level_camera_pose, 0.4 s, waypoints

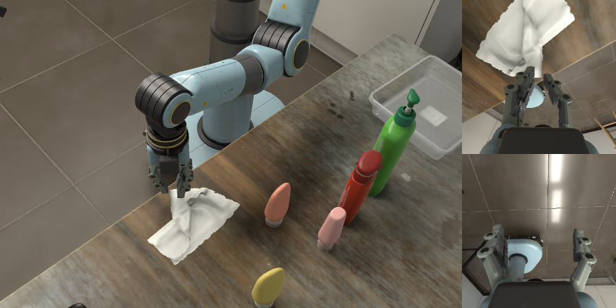R -542 858 925, 0 100 0, -69 0 72, 104. L -52 780 552, 4 100 2, -99 4 -11, 17. Camera 1576, 6 77 63, 100 -7 0
R364715481500600500431500572104 L487695388504600502401504489017

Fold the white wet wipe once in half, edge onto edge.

L487702388503600503401503487017
